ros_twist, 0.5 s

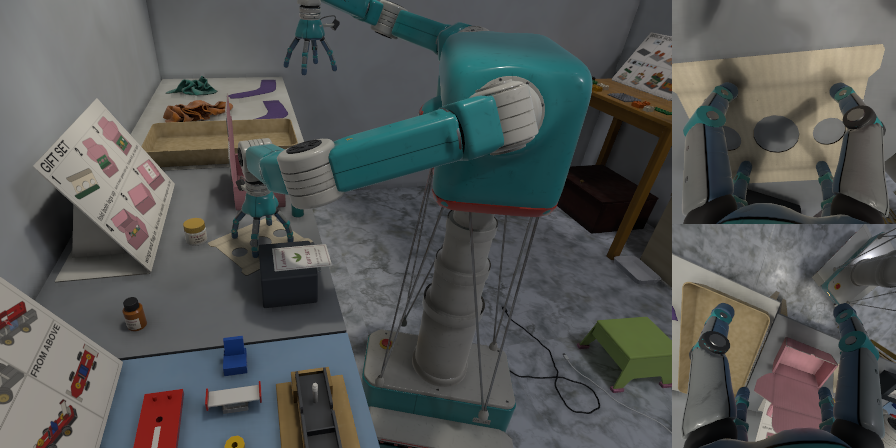R 497 -301 1077, 0 0 -100, 0 100 0, 126, tips 0 -73 123, 72 0 123, 0 72 123, -72 0 123. L 507 163 773, 0 0 -100, 8 -100 0, 122, tips 0 68 123, 68 0 123, 0 -67 123, -68 0 123. Base. Camera 189 986 1365, 14 -83 -54, -98 -18 3

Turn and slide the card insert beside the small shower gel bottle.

right_twist: {linear: {x: 0.000, y: 0.000, z: 0.000}, angular: {x: 0.00, y: 0.00, z: 0.00}}
right_gripper: {position: 0.126}
right_thumb: {thumb_x: 0.000, thumb_y: 0.000, thumb_z: 0.000}
right_index: {index_x: 0.000, index_y: 0.000, index_z: 0.000}
right_middle: {middle_x: 0.000, middle_y: 0.000, middle_z: 0.000}
right_ring: {ring_x: 0.000, ring_y: 0.000, ring_z: 0.000}
left_twist: {linear: {x: -0.041, y: 0.006, z: 0.000}, angular: {x: -0.02, y: 0.02, z: -0.65}}
left_gripper: {position: 0.118}
left_thumb: {thumb_x: 0.000, thumb_y: 0.000, thumb_z: 0.000}
left_index: {index_x: -0.002, index_y: 0.000, index_z: 0.001}
left_middle: {middle_x: 0.000, middle_y: 0.000, middle_z: 0.000}
left_ring: {ring_x: 0.000, ring_y: 0.000, ring_z: 0.000}
cmd_vel: {linear: {x: 0.000, y: 0.000}, angular: {z: 0.000}}
